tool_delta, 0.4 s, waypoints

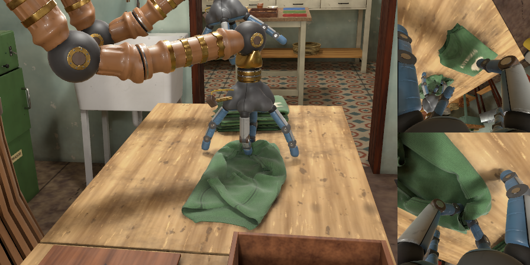R 114 478 1203, 0 100 -1, 28 1 96, 0, tips 0 -13 174, 116 0 177, 0 7 172, -116 0 177. L 103 299 1491, 20 96 -19, 24 14 96, 89, tips 0 54 179, 144 0 159, 0 -54 179, -146 0 158. Camera 500, -1 34 94, 100 3 0

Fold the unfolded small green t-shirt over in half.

R500492469489501500501t500516489i500500500m500478484 L500500500500500500501t500500500i503500498m500500500r500500500
